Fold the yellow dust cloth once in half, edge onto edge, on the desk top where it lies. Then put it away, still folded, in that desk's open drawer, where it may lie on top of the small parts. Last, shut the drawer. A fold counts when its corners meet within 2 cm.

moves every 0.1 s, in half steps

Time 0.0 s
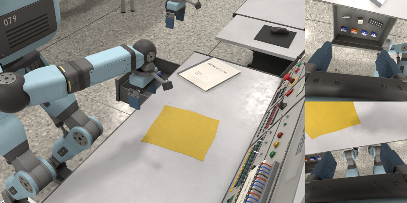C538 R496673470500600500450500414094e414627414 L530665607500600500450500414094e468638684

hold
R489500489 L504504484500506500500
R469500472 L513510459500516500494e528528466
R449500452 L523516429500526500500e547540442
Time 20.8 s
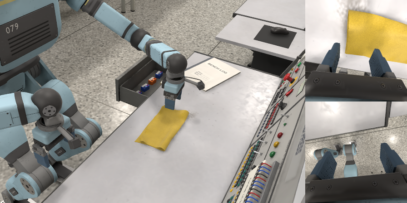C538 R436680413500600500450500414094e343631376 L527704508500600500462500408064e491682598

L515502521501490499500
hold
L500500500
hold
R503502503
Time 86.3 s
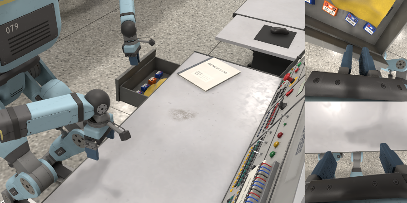C538 R464695435500600500462500407092e377639386 L484718605520597491472497404018e459621694

L475500600489518466506
L475500595487518467500e432408522
L475500589489518469506e426434522
L477508576490516470500e431470521
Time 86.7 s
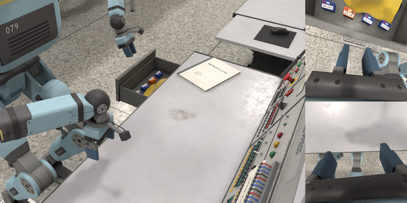C538 R464695435500600500462500407092e377639386 L478718626542588479458498409030e444601699

L478522561489514472500e440500522
L479536541489512474500
L480556508492508480500
L486570483493504484500e565574486
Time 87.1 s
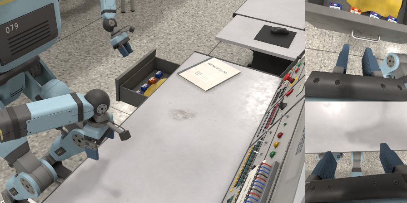C538 R464695435500600500462500407092e377639386 L473725634555577468451499413030e437606703

L489574469494502489500e596578469
L489568466494500491500e592578462
L489556472494500491500
L492542480497500494500
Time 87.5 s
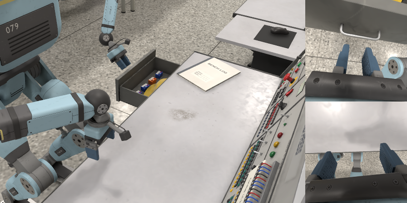C538 R464695435500600500462500407092e377639386 L471740628561571464450499413030e456622696

L496522490500498497500
hold
L500498500500500500500
hold
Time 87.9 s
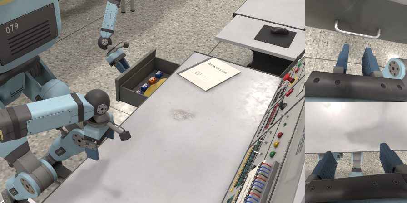C538 R464695435500600500462500407092e377639386 L470743626562570464450500413030e459626694

hold
L514500494
L526500486
L530500482
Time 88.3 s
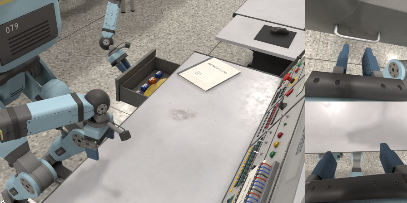C538 R464695435500600500462500407092e377639386 L473743625562570464450500413030e459626693

L531500483
L537500480
L541500476
L552502468
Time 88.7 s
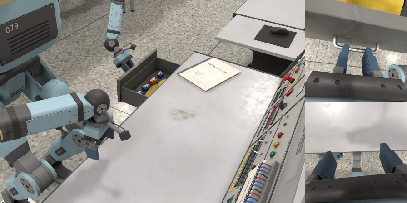C538 R464695435500600500462500407092e377639386 L481743621562570464450500413030e461627692

L561502462
L564502462
L564502462
L565502464
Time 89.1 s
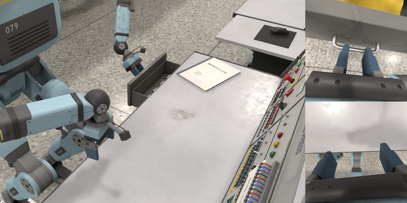C538 R464695435500600500462500407092e377639386 L493743614562570464450500413030e465631689

L565502464
L565502464
L564502465
L564502465
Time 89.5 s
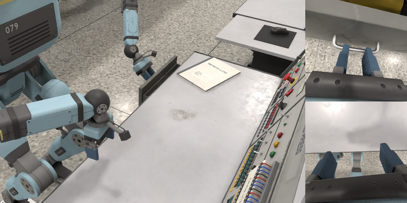C538 R464695435500600500462500407092e377639386 L509743605562570464450500413030e470634685

L562502464
L562502464
L561502465
L554502469
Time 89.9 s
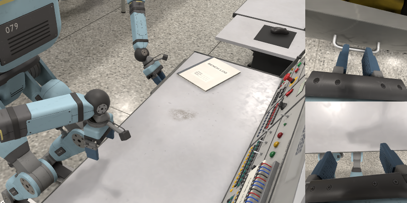C538 R464695435500600500462500407092e377639386 L522743597562570464450500413030e476637679

L544500476
L524500487
hold
hold
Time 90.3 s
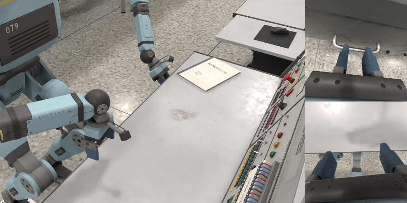C538 R464695435500600500462500407092e377639386 L528743594562570464450500413030e478639677

L501500499
L506502497
L509502494
L511502494
L513502493
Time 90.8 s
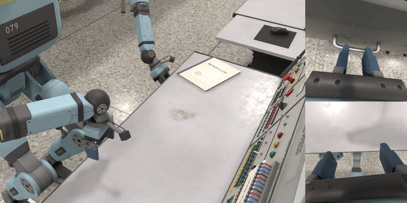C538 R464695435500600500462500407092e377639386 L529743593562570464450500413030e479639676

L513502493
L513502493
L511502494
L511502494
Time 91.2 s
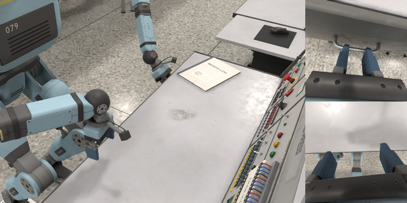C538 R464695435500600500462500407092e377639386 L532743592562570464450500413030e480639675

L511502494
L500502500
hold
hold
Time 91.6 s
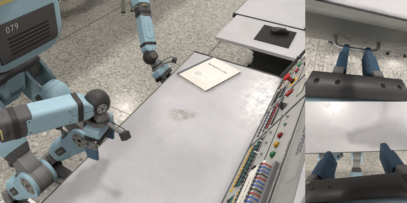C538 R464696435500600500462500407092e377639386 L532743592562570464450500413030e480640675

hold
hold
hold
L479500513
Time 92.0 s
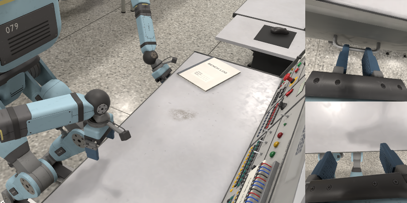C538 R464695435500600500462500407092e377639386 L532743592562570464450500413030e480640675

L455496525500500500522
L439482535
L432470539500500500540
L432460539500500500528
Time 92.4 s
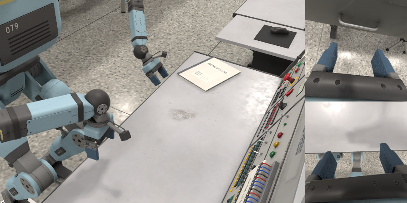C538 R464695435500600500462500407092e377639386 L517738600562570464450500413080e473635683

L439454535500500500521
L453460527
L467474518
L484488510
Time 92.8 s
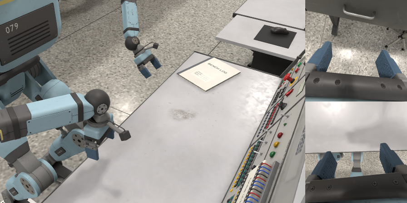C538 R464695435500600500462500407092e377639386 L508731605562570464451500413094e464628690

hold
L500500500
hold
hold
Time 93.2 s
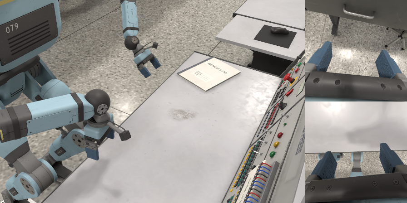C538 R464695435500600500462500407092e377639386 L508731605562570464450500413094e463627691

hold
hold
hold
hold
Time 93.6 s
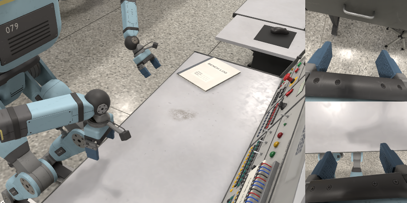C538 R464695435500600500462500407092e377639386 L508731605562570464450500413094e464627691

done
